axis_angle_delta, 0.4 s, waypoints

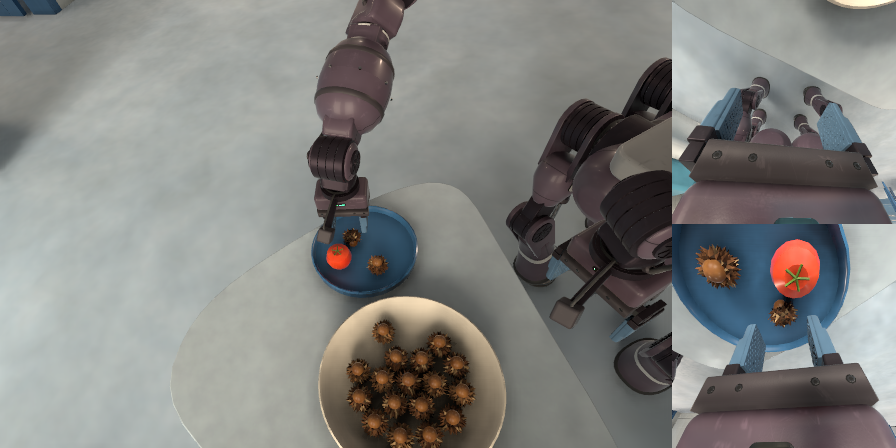R 633 -295 473, -1 0 -100, 84 -54 -1, 53. L 452 78 583, 0 0 -100, 0 -100 0, 94. Camera 804 179 1113, -18 -59 -78, -88 46 -15

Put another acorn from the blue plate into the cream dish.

right position: -0.1 0.1 -4.5
left position: 0.0 0.0 0.0
